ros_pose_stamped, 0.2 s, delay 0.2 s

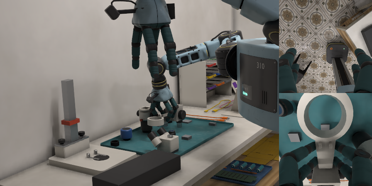R 185 -597 87, -19 -14 -97, 60 -80 0, 25, tips 19 -21 130, 19 21 131, -19 21 131, -19 -21 131. L 495 236 430, 0 0 -100, 0 -100 0, 112, tips 19 66 131, 19 -66 131, -19 -66 131, -19 66 131. Base. Camera 773 1108 567, -27 -94 -20, -96 28 -5
right_pose: {position: {x: 0.1846, y: -0.5972, z: 0.0866}, orientation: {x: 0.943, y: 0.311, z: -0.111, w: 0.037}}
right_gripper: {position: 0.0250}
right_thumb: {thumb_x: 0.0185, thumb_y: -0.0206, thumb_z: 0.1300}
right_index: {index_x: 0.0186, index_y: 0.0206, index_z: 0.1306}
right_middle: {middle_x: -0.0186, middle_y: 0.0206, middle_z: 0.1307}
right_ring: {ring_x: -0.0186, ring_y: -0.0207, ring_z: 0.1309}
left_pose: {position: {x: 0.4947, y: 0.2361, z: 0.4297}, orientation: {x: -1.000, y: 0.000, z: 0.001, w: 0.001}}
left_gripper: {position: 0.1117}
left_thumb: {thumb_x: 0.0186, thumb_y: 0.0661, thumb_z: 0.1310}
left_index: {index_x: 0.0186, index_y: -0.0661, index_z: 0.1310}
left_middle: {middle_x: -0.0186, middle_y: -0.0661, middle_z: 0.1310}
left_ring: {ring_x: -0.0186, ring_y: 0.0661, ring_z: 0.1310}
base: {forward: 0.0000, left: 0.0000, turn_left: 0.000}

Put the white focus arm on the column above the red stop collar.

right_pose: {position: {x: 0.2508, y: -0.5567, z: 0.1578}, orientation: {x: 0.888, y: 0.442, z: -0.109, w: 0.054}}
right_gripper: {position: 0.0101}
right_thumb: {thumb_x: 0.0185, thumb_y: 0.0060, thumb_z: 0.1174}
right_index: {index_x: 0.0186, index_y: -0.0193, index_z: 0.1066}
right_middle: {middle_x: -0.0186, middle_y: -0.0178, middle_z: 0.1078}
right_ring: {ring_x: -0.0186, ring_y: 0.0191, ring_z: 0.1070}
left_pose: {position: {x: 0.4946, y: 0.2371, z: 0.4296}, orientation: {x: -1.000, y: 0.000, z: 0.001, w: 0.001}}
base: {forward: -0.0001, left: 0.0000, turn_left: 0.000}
